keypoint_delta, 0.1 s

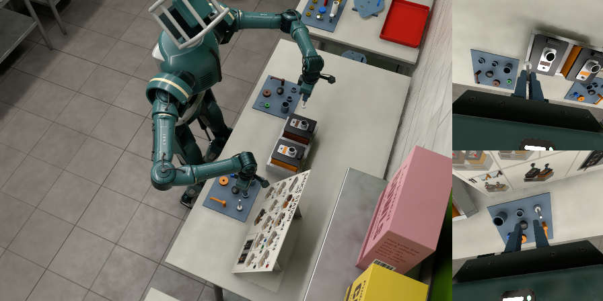R 54 1521 733, 1 100 0, -40 0 -92, 24. L 317 1430 1116, -1 100 0, -41 0 -91, 7. Base. Camera 1679, -1 86 51, 100 2 0

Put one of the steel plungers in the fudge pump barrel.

R480521481500500500500499500 L500504457503499504498499493
